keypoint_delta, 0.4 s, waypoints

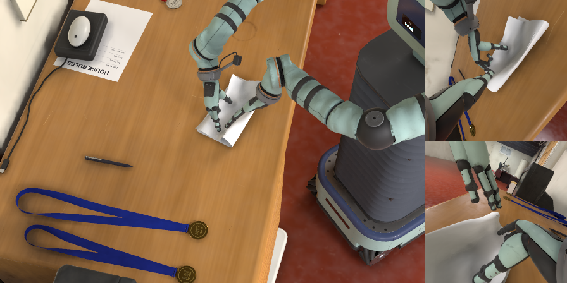R -59 1490 930, 36 93 -13, -34 0 -94, 58, tips 13 -9 104, 13 88 104, 5 36 62. L 39 1422 843, 21 88 -44, 92 -32 -21, 25, tips 47 -87 63, 22 -121 81, 3 -129 86. Camera 2253, -5 87 49, 100 6 0

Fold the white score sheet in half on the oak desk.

R500500500498500495501500504t498500500i500498501m500500499 L506529489506498499498502500t500500500i500500500m501500500
